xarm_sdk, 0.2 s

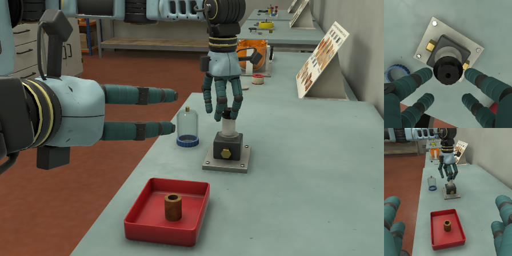R 572 -168 264, -2 97 -24, 100 2 -1, 112, tips 19 -66 131, 19 66 131, -19 66 131, -19 -66 131. L 561 264 124, 0 0 -100, 65 -76 0, 38, tips 19 27 131, 19 -27 131, -19 -26 131, -19 26 131. Base. Camera 834 -560 410, -36 86 -35, 92 38 0
right.set_servo_cartesian([572.4, -167.8, 263.6, -178.2, -76.2, 89.6])
right.set_gripper_position(850)
right.move_thumb(18.6, -65.9, 131.2)
right.move_index(18.6, 65.7, 131.2)
right.move_middle(-18.6, 65.7, 131.2)
right.move_ring(-18.6, -65.7, 131.2)
left.set_servo_cartesian([560.8, 264.5, 123.9, -179.8, 0.1, 40.4])
left.set_gripper_position(286)
left.move_thumb(18.5, 27.2, 130.6)
left.move_index(18.6, -26.6, 130.9)
left.move_middle(-18.6, -26.0, 131.0)
left.move_ring(-18.6, 26.4, 130.9)
base.move(0.0, 0.0, 0.0)

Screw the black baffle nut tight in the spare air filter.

right.set_servo_cartesian([572.5, -167.8, 263.5, -177.8, -76.2, 89.1])
left.set_servo_cartesian([571.2, 258.9, 123.7, -179.9, -0.1, 77.4])
left.set_gripper_position(283)
left.move_thumb(18.5, 27.0, 130.6)
left.move_index(18.6, -26.3, 130.8)
left.move_middle(-18.6, -26.3, 131.0)
left.move_ring(-18.6, 26.1, 130.9)
